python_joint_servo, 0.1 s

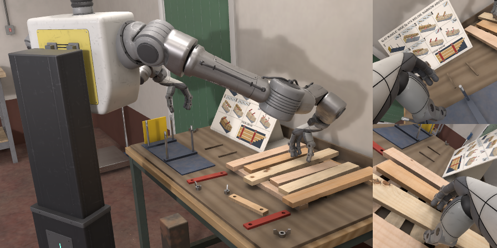R joints 23 60 -27 74 101 -68 -66, 558 -495 74, -10 4 -99, 46 89 -1, 54, tips 13 16 134, 25 86 135, 6 86 135, -11 86 131. L joints 45 39 -64 124 29 -74 60, 544 18 215, -5 -9 -99, -88 48 0, 55, tips 13 -15 134, 25 -86 135, 6 -87 135, -11 -87 131. Torso joints 888. Base. Camera -906 -996 716, 79 54 -31, 54 -84 -8
right.servo_j([0.394, 1.048, -0.475, 1.294, 1.764, -1.179, -1.146])
right.gripper.move(0.054)
right.move_thumb(0.013, 0.016, 0.134)
right.move_index(0.025, 0.086, 0.135)
right.move_middle(0.006, 0.086, 0.135)
right.move_ring(-0.011, 0.086, 0.131)
left.servo_j([0.778, 0.677, -1.119, 2.169, 0.503, -1.286, 1.054])
left.gripper.move(0.055)
left.move_thumb(0.013, -0.015, 0.134)
left.move_index(0.025, -0.086, 0.135)
left.move_middle(0.006, -0.087, 0.135)
left.move_ring(-0.011, -0.087, 0.131)
torso.move(0.888)
base.move(0.000, 0.000, 0.000)

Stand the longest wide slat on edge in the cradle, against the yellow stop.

right.servo_j([0.401, 1.038, -0.477, 1.302, 1.758, -1.173, -1.130])
right.gripper.move(0.053)
left.servo_j([0.777, 0.676, -1.119, 2.171, 0.502, -1.287, 1.055])
